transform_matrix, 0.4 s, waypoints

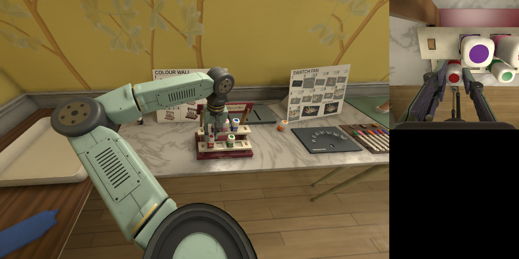R 621 -33 121, -2 1 -100, 15 -99 -1, 28. Base. Camera 237 7 547, 70 6 -72, 9 -100 0
matrix: 0.989 0.147 -0.015 0.621 0.147 -0.989 0.008 -0.033 -0.014 -0.010 -1.000 0.121; gripper: 0.028
base: 0.000 0.000 0.000

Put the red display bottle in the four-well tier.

matrix: 0.989 0.147 -0.015 0.621 0.148 -0.989 0.007 -0.033 -0.014 -0.010 -1.000 0.112; gripper: 0.001
